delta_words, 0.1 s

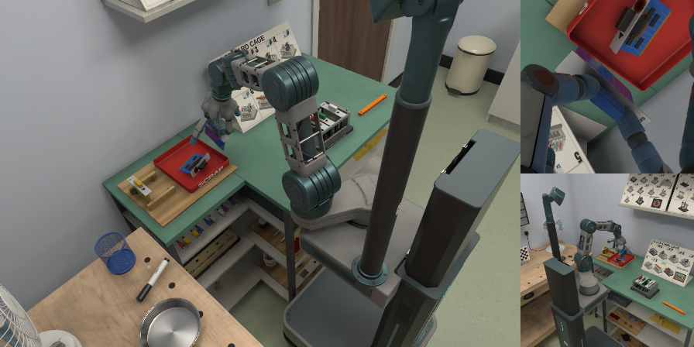R -213 791 975, -27 93 24, -66 -36 66, 30, tips 0 -23 157, 99 0 155, 0 26 157, -98 0 156. Base. Camera 1819, -6 72 69, 100 8 0

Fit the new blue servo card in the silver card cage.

R right 58 up 9 away 26 tipaway 1 cw 1 tipright 3 close 15t500516492i500500500m500476487r500500500 B500500500
